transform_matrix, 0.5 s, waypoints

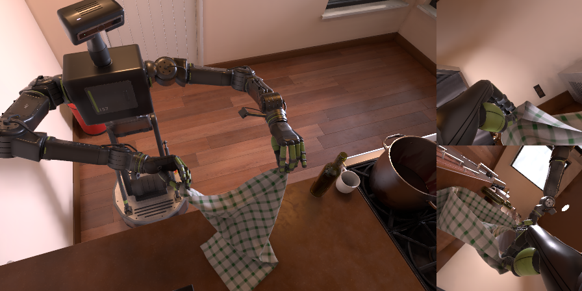R 555 180 1211, 92 39 -8, -39 92 -1, 0, tips 14 38 125, 21 49 125, 4 48 126, -13 47 122, -27 48 109. L 605 466 1266, 73 -15 -66, -67 -2 -74, 0, tips 15 -36 125, 22 -51 126, 3 -52 126, -12 -47 122, -27 -90 109. Camera 929 140 1946, -55 20 -81, 30 95 3
right matrix: -0.070 -0.392 0.917 0.555 -0.037 0.920 0.390 0.180 -0.997 -0.006 -0.079 1.211; gripper: 0.000; thumb: 0.014 0.038 0.125; index: 0.021 0.049 0.125; middle: 0.004 0.048 0.126; ring: -0.013 0.047 0.122; little: -0.027 0.048 0.109
left matrix: -0.098 -0.674 0.733 0.605 -0.989 -0.016 -0.147 0.466 0.111 -0.739 -0.665 1.266; gripper: 0.000; thumb: 0.015 -0.036 0.125; index: 0.022 -0.051 0.126; middle: 0.003 -0.052 0.126; ring: -0.012 -0.047 0.122; little: -0.027 -0.090 0.109

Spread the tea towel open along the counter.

right matrix: 0.128 -0.332 0.935 0.557 -0.282 0.891 0.355 0.185 -0.951 -0.309 0.020 1.287; thumb: 0.016 0.048 0.122; index: 0.021 0.046 0.124; middle: 0.004 0.045 0.125
left matrix: 0.006 -0.604 0.797 0.590 -0.975 -0.180 -0.129 0.509 0.221 -0.776 -0.590 1.325; thumb: 0.016 -0.052 0.120; index: 0.020 -0.042 0.122; middle: 0.004 -0.047 0.124; ring: -0.012 -0.048 0.122; little: -0.028 -0.090 0.109
